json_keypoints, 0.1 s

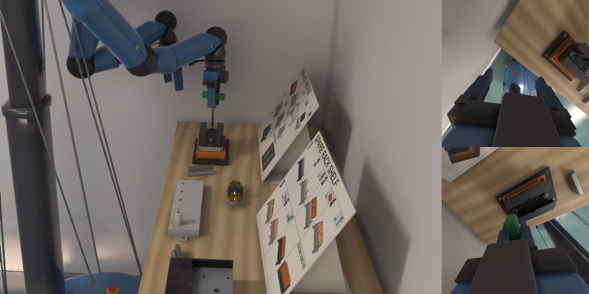R 443 209 1026, 0 0 -100, -28 -96 0, 22. L 295 334 1051, 11 6 -99, 47 -88 0, 94. Base. Camera 499 -1695 1700, -1 92 -40, 100 3 4
{"right": {"points": [443.9, 208.8, 1145.9, 449.2, 228.7, 1025.9, 437.6, 188.6, 1026.0]}, "left": {"points": [281.1, 326.5, 1169.8, 321.5, 283.5, 1050.7, 267.9, 384.1, 1050.8]}, "base": [0.0, 0.0, 0.000]}

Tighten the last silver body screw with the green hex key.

{"right": {"points": [443.9, 209.1, 1146.6, 441.4, 218.6, 1026.6, 445.7, 199.0, 1026.7]}, "left": {"points": [280.9, 326.3, 1169.9, 321.2, 283.3, 1050.9, 267.6, 383.9, 1051.0]}, "base": [0.0, -0.1, 0.000]}
